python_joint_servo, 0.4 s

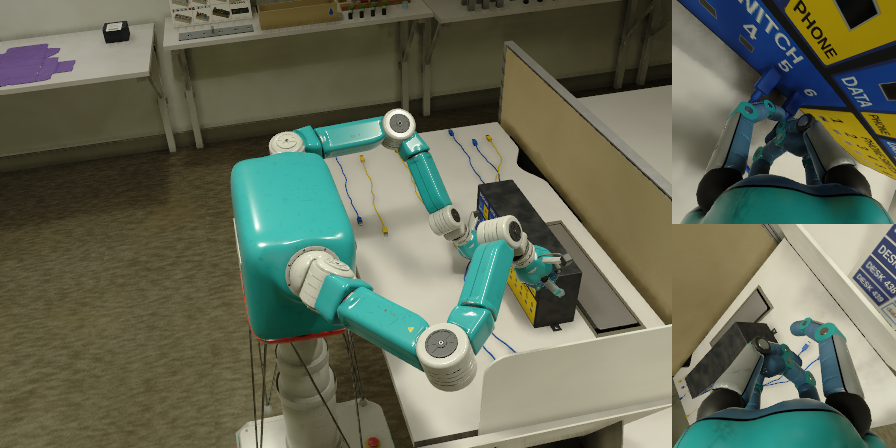R joints 64 78 -39 118 -112 81 53, 530 -336 1026, 64 0 -77, -77 0 -64, 0, tips 0 15 98, 19 0 123, 0 -15 76, -18 0 123. L joints 94 29 -115 91 -137 51 110, 576 98 752, 63 -2 -77, 77 -3 63, 0, tips 0 -16 97, 8 0 117, 0 15 74, -8 0 118. Torso joints 364. Base. Camera -98 -1352 2014, 13 80 -58, 98 -21 -7
right.servo_j([1.121, 1.365, -0.672, 2.053, -1.959, 1.419, 0.933])
right.gripper.move(0.000)
right.move_thumb(0.000, 0.015, 0.098)
right.move_index(0.019, 0.000, 0.123)
right.move_middle(0.000, -0.015, 0.076)
right.move_ring(-0.018, 0.000, 0.123)
left.servo_j([1.646, 0.508, -1.999, 1.587, -2.394, 0.890, 1.924])
left.gripper.move(0.000)
left.move_thumb(0.000, -0.016, 0.097)
left.move_index(0.008, 0.000, 0.117)
left.move_middle(0.000, 0.015, 0.074)
left.move_ring(-0.008, 0.000, 0.118)
torso.move(0.364)
base.move(0.000, 0.000, 0.000)

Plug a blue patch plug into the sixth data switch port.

right.servo_j([1.121, 1.365, -0.672, 2.054, -1.959, 1.419, 0.934])
right.move_thumb(0.000, 0.024, 0.085)
right.move_index(0.018, 0.000, 0.123)
right.move_middle(0.000, -0.017, 0.080)
left.servo_j([1.649, 0.522, -1.992, 1.622, -2.420, 0.920, 1.948])
left.move_thumb(0.000, -0.024, 0.085)
left.move_index(-0.004, 0.000, 0.110)
left.move_middle(0.000, 0.017, 0.077)
left.move_ring(0.005, 0.000, 0.110)
